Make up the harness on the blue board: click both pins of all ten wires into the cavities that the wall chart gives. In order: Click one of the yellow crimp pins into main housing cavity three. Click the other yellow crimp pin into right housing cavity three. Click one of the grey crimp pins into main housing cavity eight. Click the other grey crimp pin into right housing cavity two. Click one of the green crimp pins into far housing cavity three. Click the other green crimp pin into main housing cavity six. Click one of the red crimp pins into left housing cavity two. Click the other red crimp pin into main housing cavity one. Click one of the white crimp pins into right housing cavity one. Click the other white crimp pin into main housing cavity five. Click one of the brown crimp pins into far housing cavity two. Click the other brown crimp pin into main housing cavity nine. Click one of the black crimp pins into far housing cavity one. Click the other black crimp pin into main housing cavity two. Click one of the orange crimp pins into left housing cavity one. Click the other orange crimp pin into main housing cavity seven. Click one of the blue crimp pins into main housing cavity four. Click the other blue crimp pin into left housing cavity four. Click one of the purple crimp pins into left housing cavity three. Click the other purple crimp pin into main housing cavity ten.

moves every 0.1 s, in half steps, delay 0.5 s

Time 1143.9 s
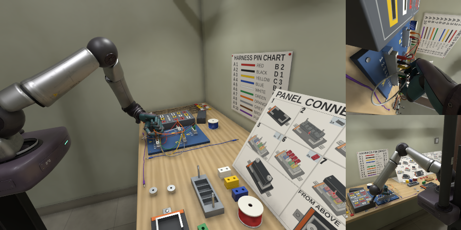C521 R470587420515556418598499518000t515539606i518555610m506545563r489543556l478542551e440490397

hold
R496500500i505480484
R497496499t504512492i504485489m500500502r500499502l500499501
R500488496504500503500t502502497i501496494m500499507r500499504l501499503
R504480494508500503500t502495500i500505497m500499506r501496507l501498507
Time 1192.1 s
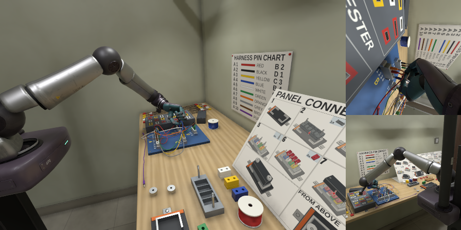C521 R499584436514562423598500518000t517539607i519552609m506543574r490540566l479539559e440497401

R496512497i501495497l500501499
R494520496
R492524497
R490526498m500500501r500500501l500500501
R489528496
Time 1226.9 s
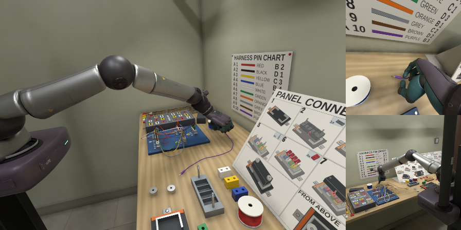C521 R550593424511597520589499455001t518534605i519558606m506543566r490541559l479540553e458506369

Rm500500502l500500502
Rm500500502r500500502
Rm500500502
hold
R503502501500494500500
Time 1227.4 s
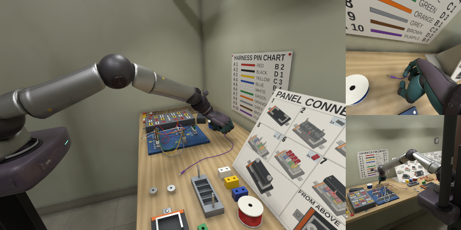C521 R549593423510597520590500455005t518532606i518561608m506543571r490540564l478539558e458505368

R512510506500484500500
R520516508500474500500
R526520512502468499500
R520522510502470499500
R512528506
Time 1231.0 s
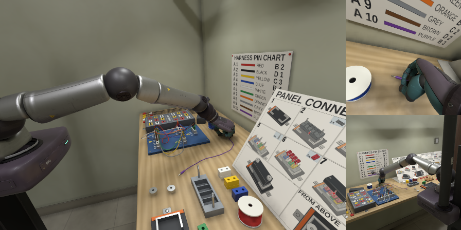C521 R553601425506597522597500474000t518540605i520549606m507543566r490541558l479540553e460514367

Rm500501500
Rt501505497i500495497m500500501r500501501l500500501
Rt500504498i499497498m500499503r500499502l501499502
Rm500499504r500499503l501499503
Ri499496498r500499503
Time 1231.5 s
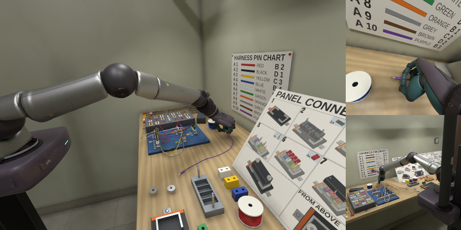C521 R554595425506597522597500474000t518540606i521549607m507544562r490542556l478541551e459511366

Rm500500503
Rt501505498l500500501
Ri501495497m500500501
Rt501506497m500500499r500500499
Rt501507496i501494496m500500498l500500499
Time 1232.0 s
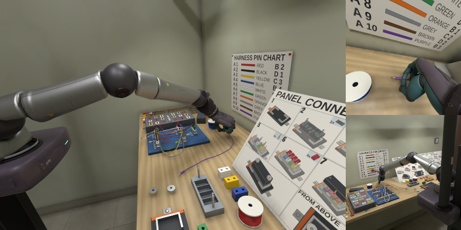C521 R554595425506597522597500474000t517540606i519550607m507544565r490542558l479541553e459511366

Ri502493496r500500498
R497504499t502508495i502492495m500501498r500501498l500501498
R497518499t502509495m500501498
R497530499r500501498
R498534496m500500498l501500499
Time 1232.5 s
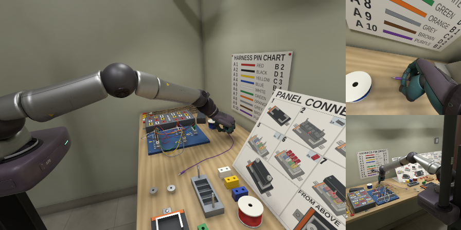C521 R554595425506597522597500474000t517540606i519550607m507544567r490542559l478541554e459511366

R498526496t502508495i502493495m500500499
R498516496t501503498i500499498m500499503r500498502l501499502
Rt500496500i499508500m500497506r500499504l501498506
R497502499t500492502i498511501m499499510r500498509l501498507
Rt500492502i498511501r500499507
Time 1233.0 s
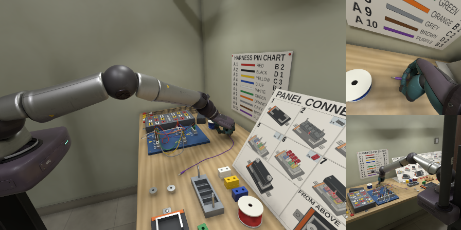C521 R553598425506597522597500475000t517540606i519549607m507545564r490543557l478542552e459513366

Rt501492502i499509501l500500503
Rt500494501m500500502r500500502
Rt500495501m500500501l500500501
Ri500503500
Rt500504499i500496498m500500499r500500499l500500499
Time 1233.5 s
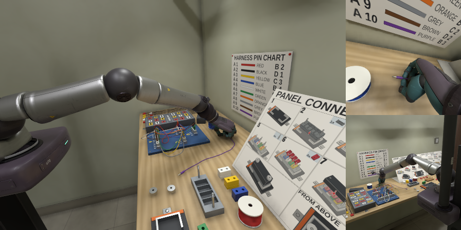C521 R554601425506597522597500474000t517537606i518558607m506543571r490541563l479539557e460515367

R497500499t501510496i502490496m500500497r500500497l500500497
R497494499t502516493i503484493
R499484498t501514493m500500497r500500497l501500497
R499466498t499492504i498506504m500500502r500500502l500500502
R498456496t498489505i497509505m500500503r500500502l500500502
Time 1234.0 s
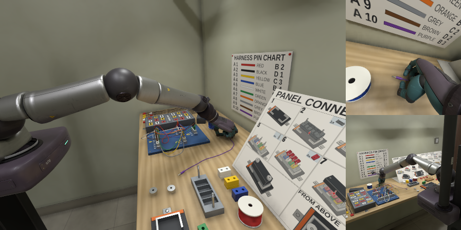C521 R554601425506597522597500474007t518531606i518564608m506543574r490540566l479539559e460515367

R498452496t498487505i496510505
R496462497t500495502i499504502r500500502l500500502
R497474499t500500499i500499500
Rt500502499
Rt500502499
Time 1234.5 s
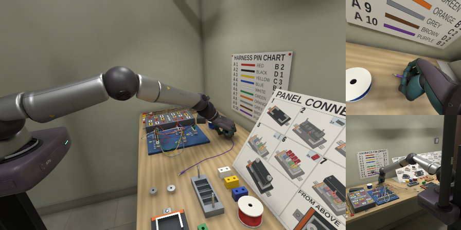C521 R553600425506597522597500474000t519541603i520554604m506543571r490540563l479539556e460514367

Rt500501500
hold
hold
hold
hold
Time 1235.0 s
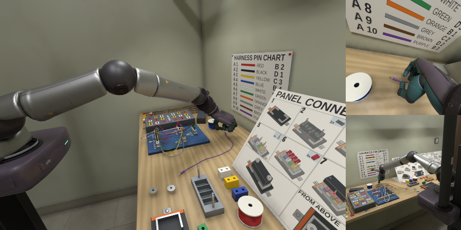C521 R553593425506597522597500474006t517532606i518562609m506543574r490540566l478539560e459509366

hold
hold
hold
hold
R506514513500494500500
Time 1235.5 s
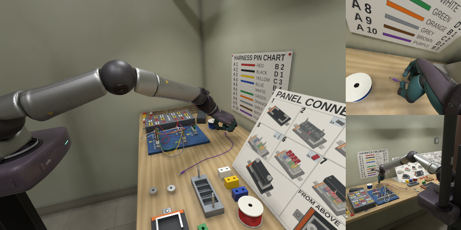C521 R553593425506597522597500474005t517533606i518562608m506543574r490540566l478539560e459509366

R513530523500490500500
R513540523500490500500
R506538513e503550512
R501528502
R497522499
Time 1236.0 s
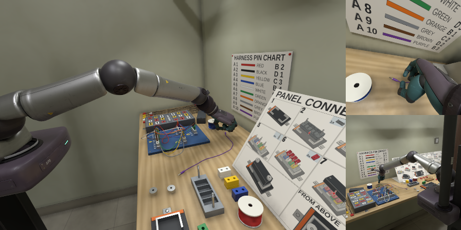C521 R553593425506597522597500474005t517533606i518562608m506543574r490540566l478539560e459509366

R499516498
R497514499
hold
hold
hold
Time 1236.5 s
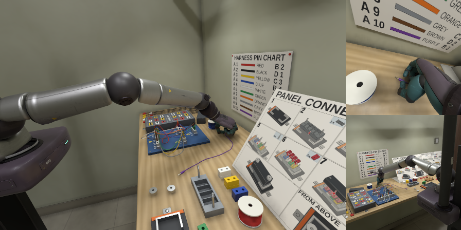C521 R555600429505598522598500479005t517533606i518562608m506543574r490540566l478539560e460518369

Rt500504500i501495500
R496508497
hold
Rt500502501i500496501
Rt500502501i500496501
Ri500496501
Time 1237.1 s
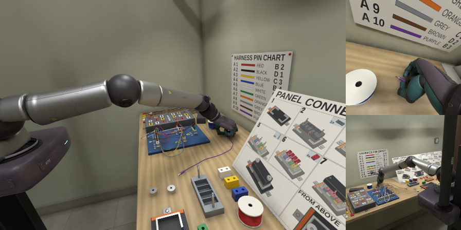C521 R556601429505597522598500479005t517532606i518561608m506543574r490540566l478539560e460520369

Rt500501498i500497498r500500499l500500499
Rt501508495i502492494m500500498r500500497l501500497
Rt502514491i503486490m500500497
Rt502515491m500500497r500500497
Rt502516492i502486492m500500497r500500497l501500497
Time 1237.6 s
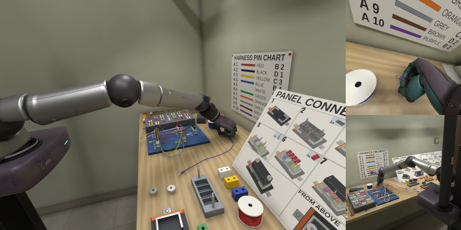C521 R556601428505597522598499479000t518536606i519555608m506543574r490540566l478539560e460520369

Rm500500497
Rm500500497r500500497
R497506499i503486491m500500497r500500497l500500498
hold
R496498497m500500497r500501497l500500498
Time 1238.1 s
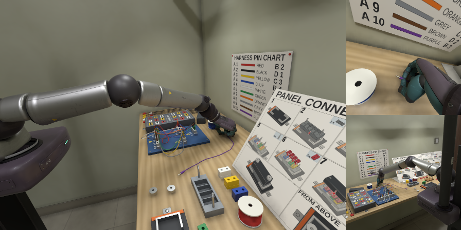C521 R556602428505597522598500479000t518538604i520553606m506543571r490540563l479539557e460520369

R496490497
R496482497
R497474499t502514492i503487492m500501498r499501499l500501499
R497466499t501509495i502491495m500501498r499501499
R497464499t501506497i501494497m500501498l500501499
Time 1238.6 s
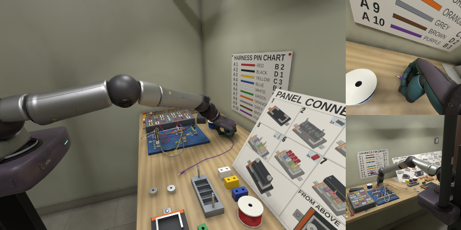C521 R556602429505597522598500479000t518538605i519553606m506543567r491540559l479539553e460520369

R498470496m500501499r500501499l500501499
hold
R498494496r500502499l500501499
hold
hold
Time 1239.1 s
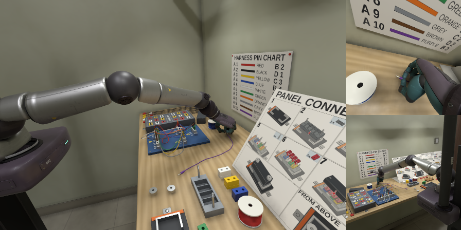C521 R555598429505597522598500479000t518538605i519553607m506544563r490541557l479540552e460517369

R493462499490496498500
R487424502478492495500
R473396504466488494500
R461394505459486493500e481426525
R446402508455486495500e477428526
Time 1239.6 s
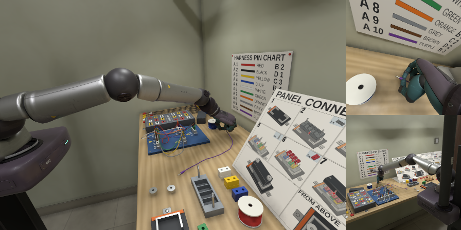C521 R555595428505597522598500479000t518537605i519553607m506545562r490543556l478542551e459515368

R438408509454486495500t501509496i501492496
R426422511454486497500t502510494i502491494
R413436513453486498500t502512493i502489493
R402456513453488498500t502514492i503488492
R396470514453488498500t502515491i503486491
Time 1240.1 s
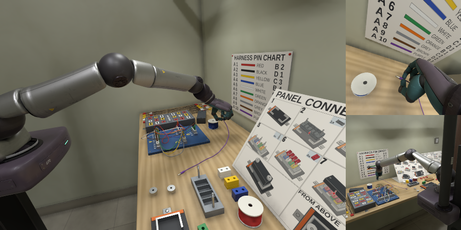C521 R551580429507600504599493487000t518537605i519553607m506545562r490543555l478542550e457504370

R392482516452488501500t502516490e465464543
R391490517453490503500t503517490i504484490e468474544
R390494515453490503500e468482549
R390498515453490503500e468486553
R391504514451490503500e467496557
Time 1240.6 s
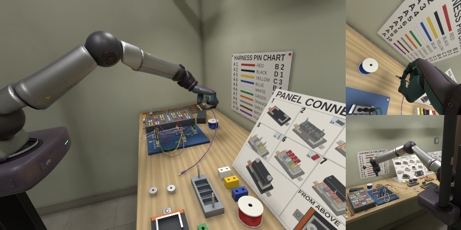C521 R535566430511595472599488500000t518538605i519553607m506545562r490543555l478542550e450489376

R394516515452492505500e472510562
R408542512452492507500
R424564512454494506500
R445580506465496506500t502516490i503486490
R462584505477498502500t501511494i502490494
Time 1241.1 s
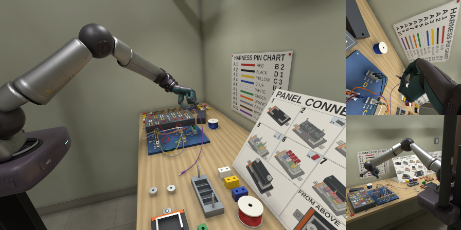C521 R513564433514581443599491511000t518538606i519553608m506545562r490543555l478542550e442482385

R478568500487498502500t501508496i501493496m500500499
R487550500
R493526499
Rm500500501
R497504499
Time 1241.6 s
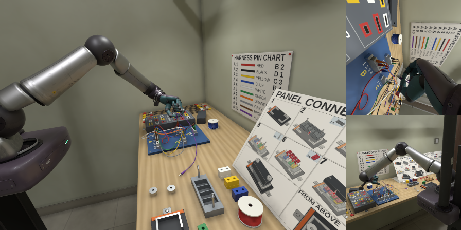C521 R497572434515561423598498518000t518538606i519553608m506545562r490543555l478542550e438488398

hold
hold
Ri502491495
hold
hold
